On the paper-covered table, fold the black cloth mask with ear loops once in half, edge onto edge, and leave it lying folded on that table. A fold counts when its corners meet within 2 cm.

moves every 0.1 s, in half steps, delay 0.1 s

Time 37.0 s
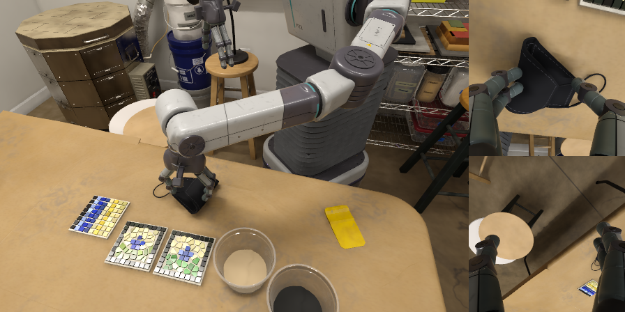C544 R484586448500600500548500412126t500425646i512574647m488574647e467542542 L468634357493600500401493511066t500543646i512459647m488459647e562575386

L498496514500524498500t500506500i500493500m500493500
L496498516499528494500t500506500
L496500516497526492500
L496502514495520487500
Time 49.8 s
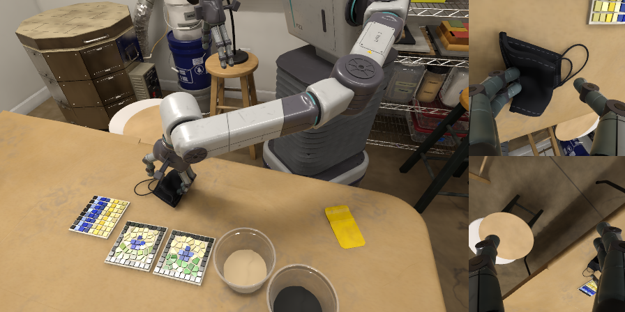C544 R484586448500600500548500412126t500425646i512574647m488574647e467542542 L452634367465593511412463529071t500545646i512457646m488458646e564579385

Lt500500499i500501500m500501500
L502500504500498500500t500494499i500504500m500504500
Lt500498500i500500501m500500501
L502498504500500500500
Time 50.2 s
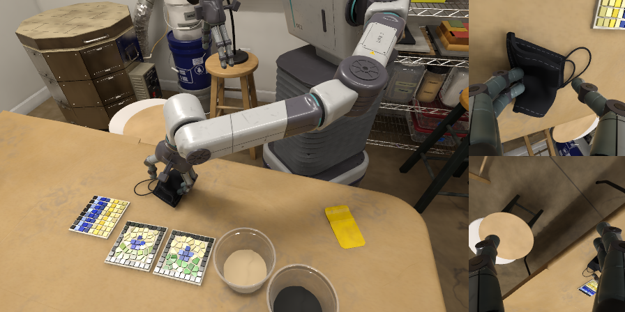C544 R484586448500600500548500412126t500425646i512574647m488574647e467542542 L453635366465593510410463525061t500541645i512463646m488463646e565580385

Li500497501
Lm500497500
L498502502493496489500i500497500
L496506500487490476500
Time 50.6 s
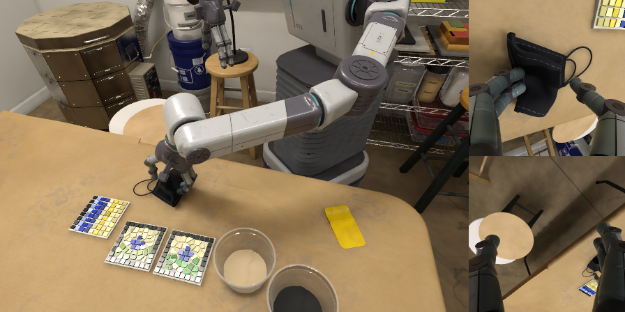C544 R484586448500600500548500412126t500425646i512574647m488574647e467542542 L453635366465593510410464525060t500540645i512463647m488463647e564579385

L492508501483486470500i500496500m500497500
L494510501484488468500m500497500
L496510502483492470500
L498510502483496472500m500497501
